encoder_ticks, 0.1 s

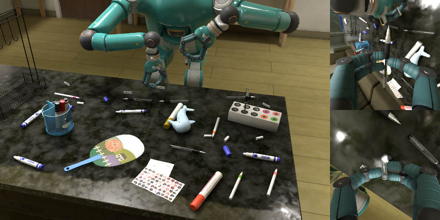R joints 105 48 -63 120 73 -96 135, 453 -40 483, -1 4 -100, 73 -68 -3, 7, tips 0 -13 128, 12 11 130, -12 11 130. L joints 102 87 -40 120 112 -60 -20, 538 105 698, 15 -69 -71, -15 69 -70, 2, tips 0 12 129, 12 -7 130, -12 -7 130. Torso joints 104. Base. Camera 1755 290 1277, -81 -17 -57, -21 98 0
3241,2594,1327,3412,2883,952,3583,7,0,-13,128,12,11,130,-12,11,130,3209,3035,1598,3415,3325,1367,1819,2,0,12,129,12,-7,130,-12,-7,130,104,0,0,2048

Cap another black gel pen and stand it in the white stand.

3233,2642,1414,3447,2966,993,3647,0,0,-10,127,12,8,129,-12,8,129,3231,2982,1546,3412,3260,1390,1858,0,0,-1,122,12,6,121,-12,7,120,104,0,0,2048
